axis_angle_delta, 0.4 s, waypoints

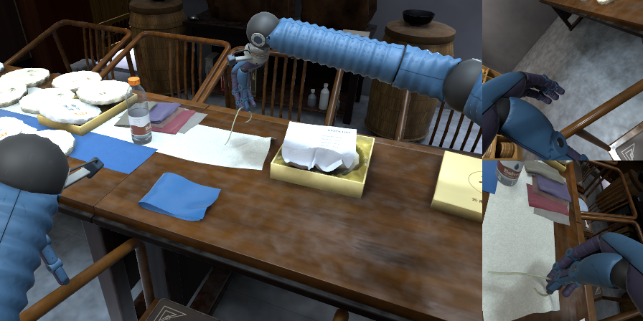R 704 -793 156, -14 10 -99, 78 -60 -17, 0, tips 15 36 143, 23 46 143, 6 45 143, -10 42 137. L 776 -96 181, 0 0 -100, -100 0 0, 116, tips 15 27 139, 23 -111 142, 6 -111 142, -11 -111 137. Camera 312 160 652, 33 -77 -55, -92 -39 0

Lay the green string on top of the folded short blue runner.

right position: 3.3 15.6 -0.5; rotation: 0.04 0.01 -1.00 10.5; thumb: 0.1 0.8 -0.1; index: -0.1 -0.5 -0.2; middle: 0.0 -0.3 -0.2; ring: 0.0 0.1 0.0
left position: 0.0 0.0 0.0; rotation: -0.76 -0.65 0.01 0.1
